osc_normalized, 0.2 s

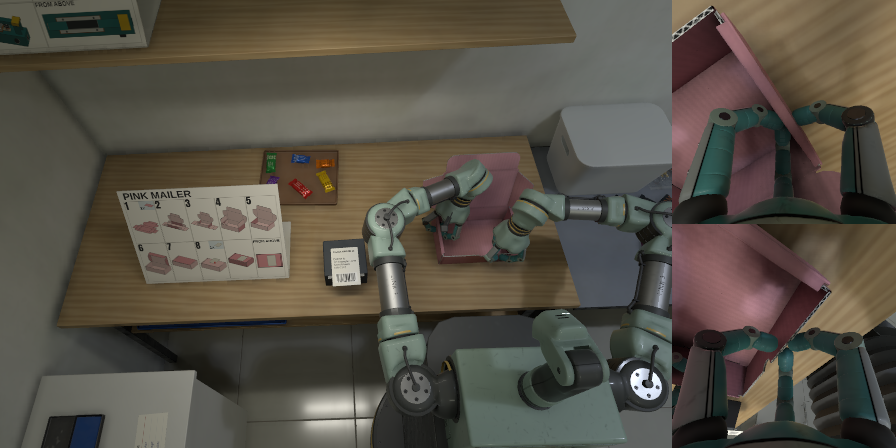R 424 -83 54, -5 11 -99, -100 -2 5, 11, tips 0 -16 129, 10 8 133, -9 8 133. L 521 62 34, -12 23 -97, 1 97 23, 6, tips 0 18 131, 7 -4 130, -4 -4 130. Base. Camera -113 335 1192, 50 2 -86, -2 -100 -4

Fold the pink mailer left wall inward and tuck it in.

[0.005, 0.099, 0.221, 0.117, -0.021, -0.157, 0.59, 0.000, -0.004, 0.014, 0.024, 0.007, 0.003, -0.033, 0.014, -0.004, -0.002, 0.000, 0.002, 0.000, 0.000, 0.000, 0.97, 0.000, 0.000, 0.000, 0.000, 0.000, 0.000, 0.000, 0.000, 0.000, 0.000, 0.000, 0.000]
